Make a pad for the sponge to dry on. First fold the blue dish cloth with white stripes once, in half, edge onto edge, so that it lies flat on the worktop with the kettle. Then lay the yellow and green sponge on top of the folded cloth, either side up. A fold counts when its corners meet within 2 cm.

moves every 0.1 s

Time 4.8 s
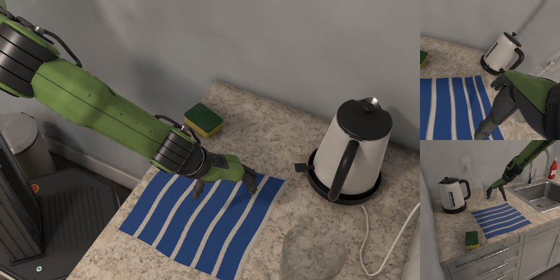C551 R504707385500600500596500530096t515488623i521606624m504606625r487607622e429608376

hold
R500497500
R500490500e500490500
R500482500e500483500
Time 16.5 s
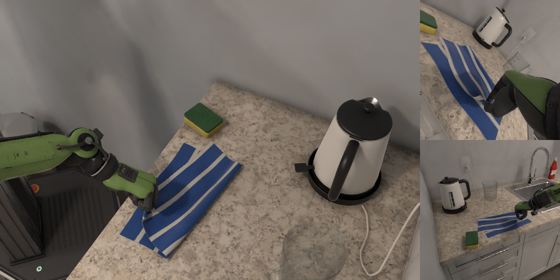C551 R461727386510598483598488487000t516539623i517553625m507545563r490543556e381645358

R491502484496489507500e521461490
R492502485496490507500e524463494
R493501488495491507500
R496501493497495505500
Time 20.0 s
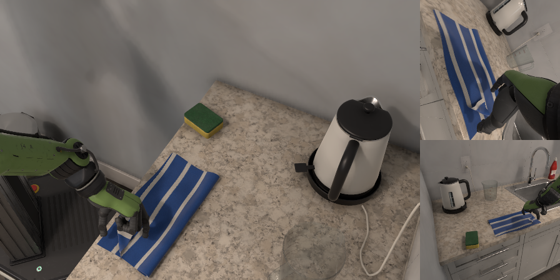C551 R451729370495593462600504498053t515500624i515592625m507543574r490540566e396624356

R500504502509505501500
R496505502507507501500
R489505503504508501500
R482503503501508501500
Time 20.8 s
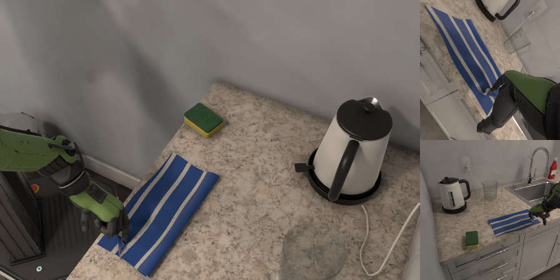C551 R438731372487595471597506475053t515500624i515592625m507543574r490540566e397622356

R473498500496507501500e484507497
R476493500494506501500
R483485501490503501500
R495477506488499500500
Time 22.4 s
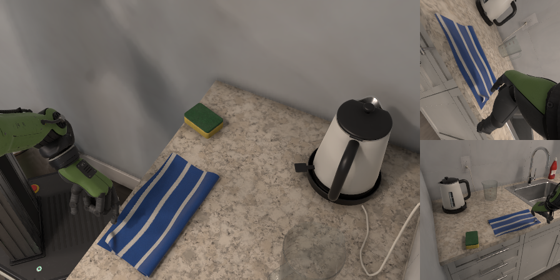C551 R434723377488591460597502475053t515500624i515592625m507543574r490540566e399621356

R494523491510506501500e490505498
R495520493509505500500
R496515495507504500500
R496510496505503500500
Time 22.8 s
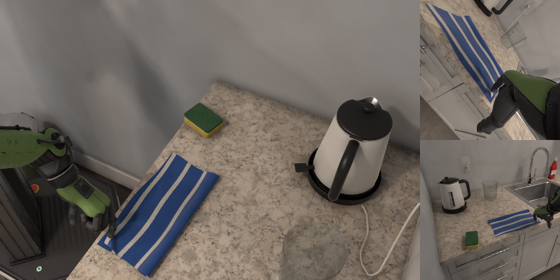C551 R431731374485595473595506468053t515500624i515592625m507543574r490540566e392625355

R496506496
R496503496499501501500
R495500495497501501500
R494499493496501501500
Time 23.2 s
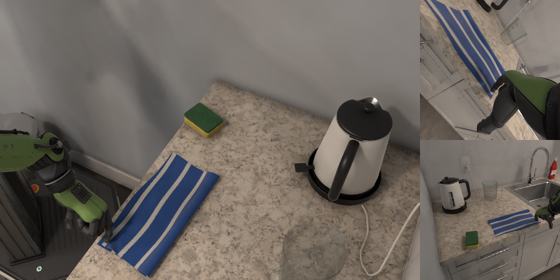C551 R430732372483595472594507467053t515500624i515592625m507543574r490540566e390626355

R493499492495501501500
R493498493494501501500
R495491496493500501500
R499483500491500500500
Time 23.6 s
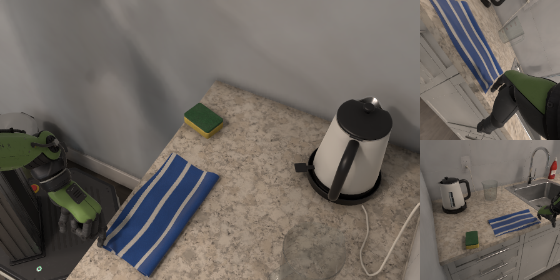C551 R427729369481591463594505465053t515500624i515592625m507543574r490540566e389626354

R507475507490499498500
R513470513491499495500
R519472517495498494500
R522478519500497493500
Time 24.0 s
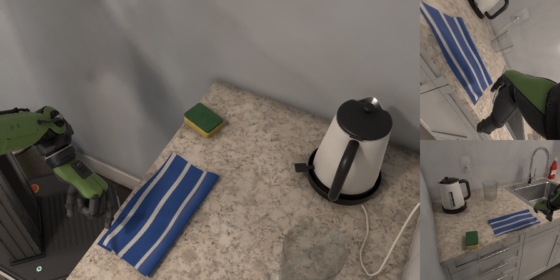C551 R434718375489588454594495467053t515500624i515592625m507543574r490540566e394624355

R518486515502497495500
R513492511502498497500
R507496505
hold
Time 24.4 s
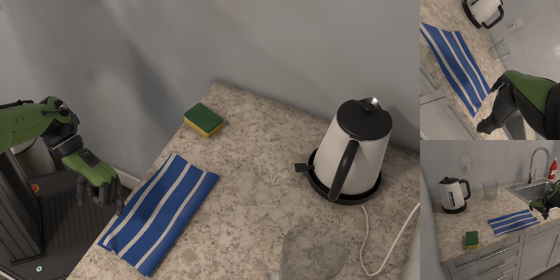C551 R438715378493589455595491469053t515500624i515592625m507543574r490540566e396624356

hold
hold
hold
hold
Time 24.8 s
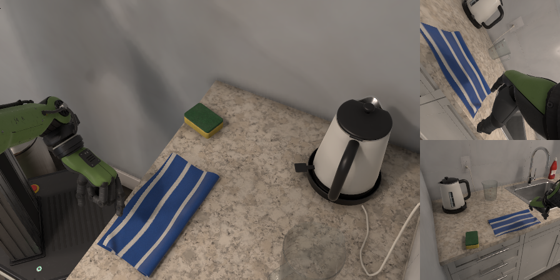C551 R439715378494589455595491469053t515500624i515592625m507543574r490540566e396624356

R505499508503498500500
R511499517505495499500
R516499524507494499500
R519499529508493498500
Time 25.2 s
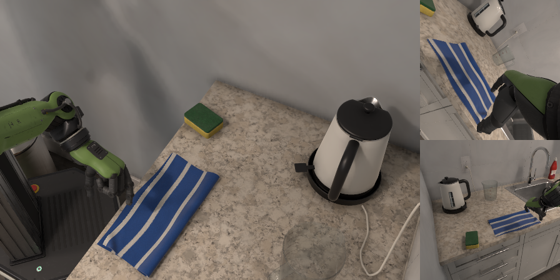C551 R443714385496592461596493474053t515500624i515592625m507543574r490540566e388631355

R520498532509493496500
R521498532508494496500
R522499531506494496500
R523499531505495497500t500498500i500503500
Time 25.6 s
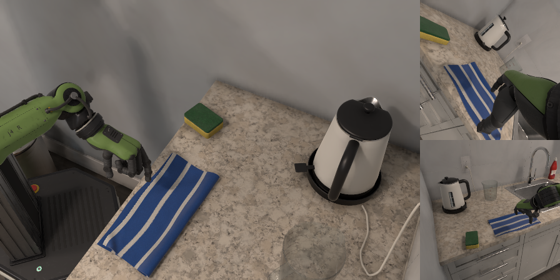C551 R453714401505596473598490483053t515500624i515592625m507543574r490540566e377653362

R522498531504495498500
R522498531503494498500
R522499532502494499500
R523499533502493501500t500498500i500502500
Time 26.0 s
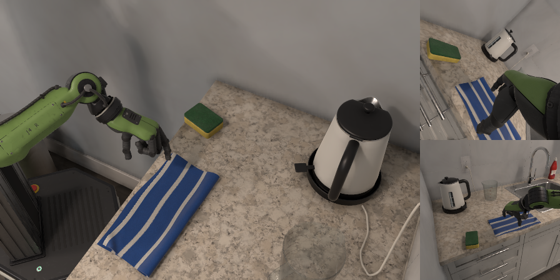C551 R462714415508597477599490491056t515498624i515595625m507543574r490540566e376675379

R523499534501492502500
R523498535500490502500t500497500i500503500
R523498536499488502500t500497500i500503500
R523499537499487502500
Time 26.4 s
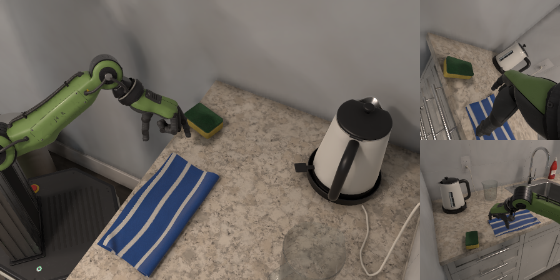C551 R473713430508597478600493507062t515494624i515599625m507543574r490540566e383689400

R524499538498485501500
R524499538497484500500
R524501537497483499500
R523503536496483499500
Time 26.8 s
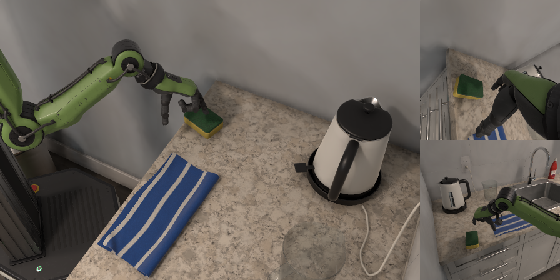C551 R482713444513596477596494528063t515494624i515600625m507543574r490540566e392695419

R521506533495483498500
R518510529495484498500
R513512521496488498500
R509512512497492499500
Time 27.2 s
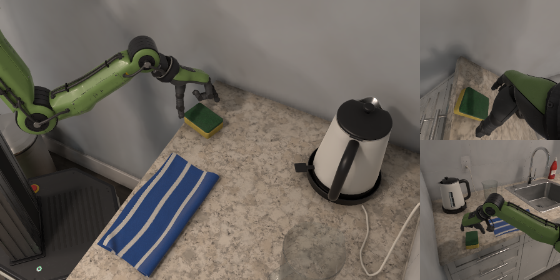C551 R491718457521594473586495550063t515494624i515600625m507543574r490540566e396695431

R504508506498496499500
hold
hold
R500500500500500500500
R500501500
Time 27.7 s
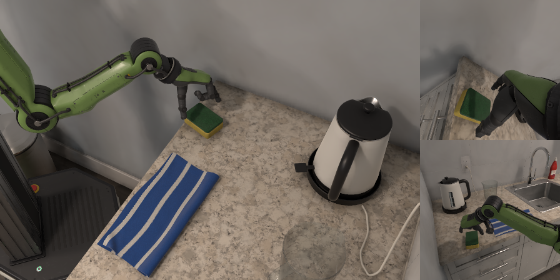C551 R492719458522594472585495552063t515494624i515600625m507543574r490540566e397695433

R501508500500500501500
R501517500500500502500
R502522500500500502500
R502523499499500502500
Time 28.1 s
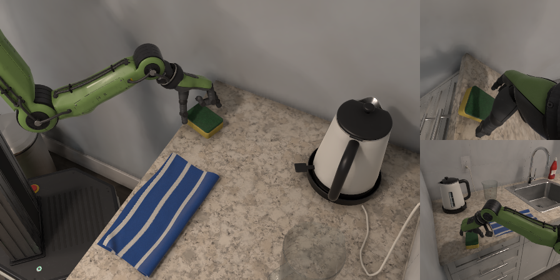C551 R492724458520594472585497552063t515494624i515600625m507543574r490540566e396695433

R502520498499500502500
R501515498
R501508499500500501500
hold
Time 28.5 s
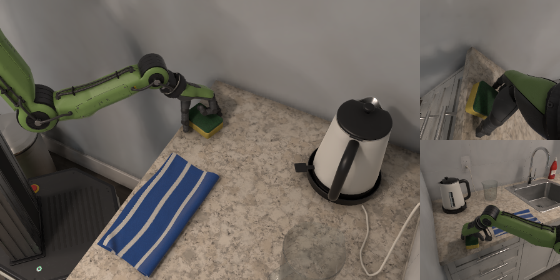C551 R493732457518594471585500552063t515494624i515600625m507543574r490540566e397695433

hold
Rt500504500i500495500
Rt500512500i500487500
Rt500512500i500488500
Rt500511500i500488500
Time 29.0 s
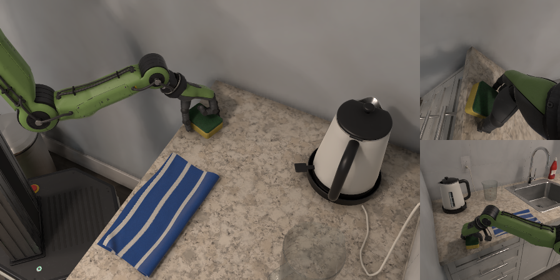C551 R493732457518594471585500552047t515504625i515589625m507543574r490540566e397695433

Rt500511500i500488500
Rt500512500i500488500
Ri500495500
Rt500503500i501499500
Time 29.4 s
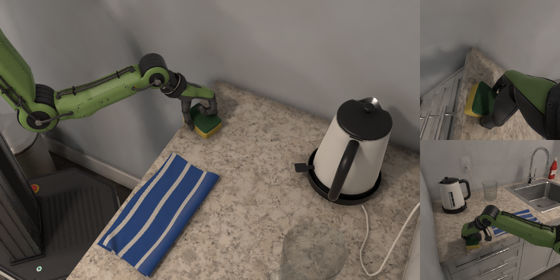C551 R493732457518594471585500552036t515511625i514581625m507543574r490540566e397695433

Rt500505499i501492499r500500499
Rt501512498i502483498m500500497r500500497
Rt501520497i502477496
Rt501521497i502478496m500500497r500500497
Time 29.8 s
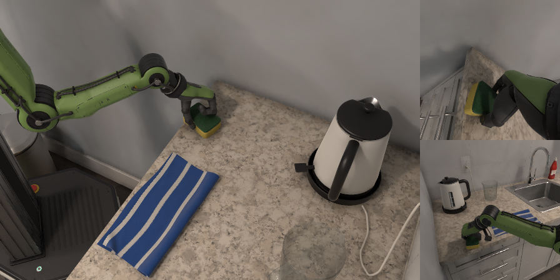C551 R493732457518594471585500552027t515516624i515573625m507544572r490540563e397695433

Rt501520497i502481496m500500497r500500497
Rt501516497m500500497
Rt500510498i501490498m500500497r500500497
Rt500506499i501494499m500500497
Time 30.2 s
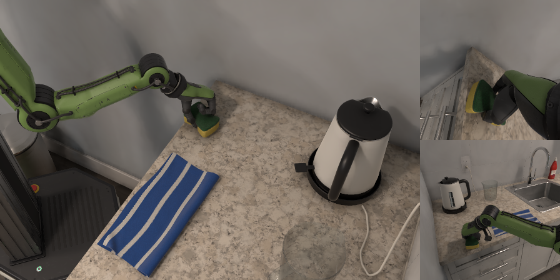C551 R493732457518594471585500552017t516524623i516567624m507544568r490540560e397695433

R498492496501503500500t499503500i500496500m500500497r500501497
R497481490502506500500t499502500i500497500
R494473481503510500500t500503500i500496500m500501499r500501499
R490470471502513500500t500504500m500500501r500500502
